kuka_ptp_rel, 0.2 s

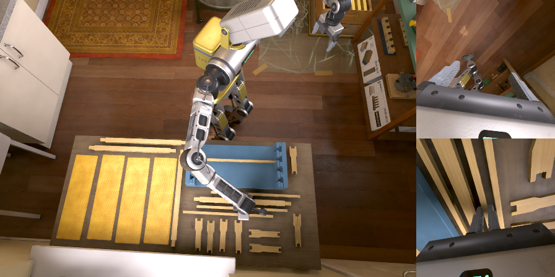R joints 85 71 -115 72 -82 62 -30, 419 -516 24, -1 0 -100, 51 -86 0, 11. L joints 115 85 -101 122 -80 101 -82, 329 360 251, 0 0 -100, 87 -50 0, 110. Torso joints 450. Base. Camera 378 -642 1293, -22 25 -94, 83 55 -5

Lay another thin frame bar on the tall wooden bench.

R: PTP_REL {A1 -1.02, A2 -0.46, A3 0.09, A4 -0.81, A5 0.64, A6 -1.20, A7 -0.55}
R: GRIP(24.8)
